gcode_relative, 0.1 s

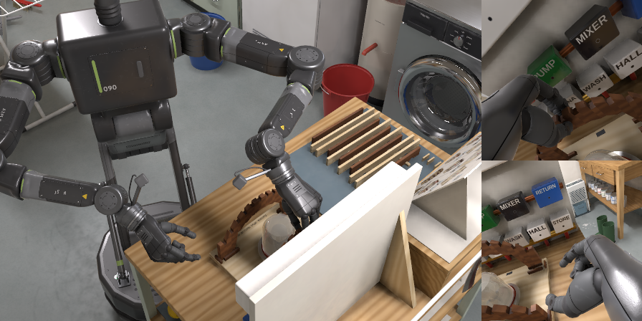R 556 77 1008, 4 82 -57, 100 -5 0, 30, tips 15 16 124, 15 78 126, 7 44 74, -10 40 66, -21 39 60. L 608 333 1038, 17 12 -98, -89 -42 -20, 7, tips 15 -35 124, 23 -57 125, 7 -57 125, -10 -43 56, -22 -42 51. Base. Camera 1331 5 2107, -67 17 -72, 27 96 -2

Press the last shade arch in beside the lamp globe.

T1 G91 G1 X0.0 Y0.0 Z0.0 A0.0 B0.0 C0.0 S30.4
T2 G91 G1 X0.0 Y0.0 Z0.0 A0.0 B0.0 C0.0 S0.0
